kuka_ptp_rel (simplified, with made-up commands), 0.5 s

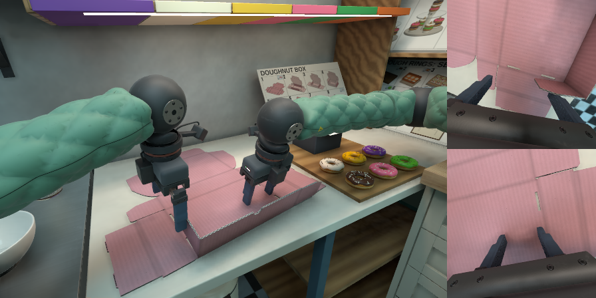R joints 78 39 -82 129 -114 95 -95, 616 -56 17, 28 1 -96, 3 -100 0, 60. L joints 78 49 -74 127 78 -99 -14, 636 160 69, 15 1 -99, -99 -2 -15, 110. Torso joints 575. Base. Camera 245 259 354, 79 -47 -40, -53 -85 -4

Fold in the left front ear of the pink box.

R: PTP_REL {A1 -0.07, A2 0.01, A3 -0.07, A4 0.03, A5 -0.13, A6 -0.05, A7 0.03}
L: PTP_REL {A1 0.41, A2 -3.63, A3 -0.98, A4 -0.23, A5 -0.47, A6 -0.56, A7 3.34}
SET_torso({t1 1.3})
